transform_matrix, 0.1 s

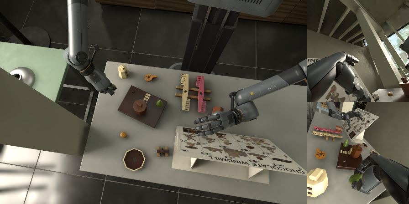R 353 -392 70, -13 15 -98, 61 79 4, 18, tips 16 26 123, 25 61 125, 6 61 124, -13 40 59. L 435 29 152, 38 -86 -34, -43 17 -89, 96, tips 17 13 122, 29 -106 123, 6 -107 125, -18 -107 121. Base. Camera 647 -84 957, -29 -10 -95, -27 96 -2
right matrix: -0.781 0.611 -0.128 0.353 0.593 0.790 0.154 -0.392 0.195 0.045 -0.980 0.070; gripper: 0.018; thumb: 0.016 0.026 0.123; index: 0.025 0.061 0.125; middle: 0.006 0.061 0.124; ring: -0.013 0.040 0.059
left matrix: -0.819 -0.428 0.382 0.435 -0.486 0.165 -0.858 0.029 0.304 -0.889 -0.343 0.152; gripper: 0.096; thumb: 0.017 0.013 0.122; index: 0.029 -0.106 0.123; middle: 0.006 -0.107 0.125; ring: -0.018 -0.107 0.121
base: 0.000 0.000 0.000

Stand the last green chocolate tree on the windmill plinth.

right matrix: -0.643 0.723 -0.252 0.365 0.614 0.683 0.395 -0.374 0.458 0.099 -0.884 0.096; gripper: 0.003; thumb: 0.017 0.039 0.120; index: 0.024 0.053 0.122; middle: 0.006 0.056 0.122; ring: -0.013 0.040 0.058
left matrix: -0.819 -0.428 0.382 0.435 -0.486 0.166 -0.858 0.029 0.304 -0.888 -0.344 0.152
